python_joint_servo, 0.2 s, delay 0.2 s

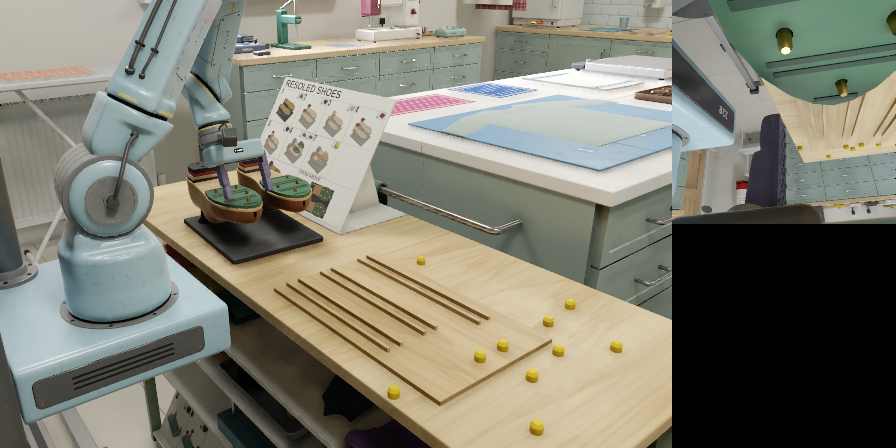R joints 7 29 56 139 -67 67 -20, 313 123 900, 0 -41 -91, 100 2 -1, 72. Torso joints 480. Base. Camera -160 -842 1258, 55 75 -37, 80 -59 -1
arm.servo_j([0.121, 0.514, 0.974, 2.432, -1.172, 1.165, -0.353])
arm.gripper.move(0.072)
torso.move(0.480)
base.move(0.000, 0.000, 0.000)

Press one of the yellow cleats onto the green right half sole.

arm.servo_j([0.403, 0.379, 0.992, 2.458, -1.134, 1.092, -0.618])
